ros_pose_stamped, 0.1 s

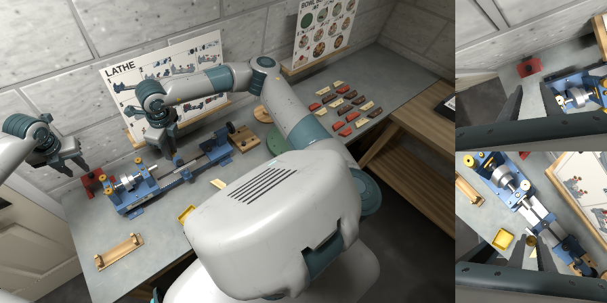R 544 -27 246, -1 -1 -100, 63 -78 0, 23. L 677 265 220, 15 -3 -99, -20 -98 0, 42. Base. Camera 49 83 926, 47 -34 -82, -57 -82 1
right_pose: {position: {x: 0.5439, y: -0.0274, z: 0.2464}, orientation: {x: 0.942, y: 0.335, z: -0.004, w: 0.002}}
right_gripper: {position: 0.0235}
left_pose: {position: {x: 0.6766, y: 0.2654, z: 0.2196}, orientation: {x: 0.992, y: -0.101, z: 0.076, w: 0.005}}
left_gripper: {position: 0.0417}
base: {forward: 0.0000, left: 0.0000, turn_left: 0.000}

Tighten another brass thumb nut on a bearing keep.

right_pose: {position: {x: 0.5549, y: 0.0339, z: 0.2455}, orientation: {x: 0.906, y: 0.424, z: 0.000, w: -0.001}}
right_gripper: {position: 0.0003}
left_pose: {position: {x: 0.6997, y: 0.2635, z: 0.1883}, orientation: {x: 0.995, y: -0.022, z: 0.094, w: 0.005}}
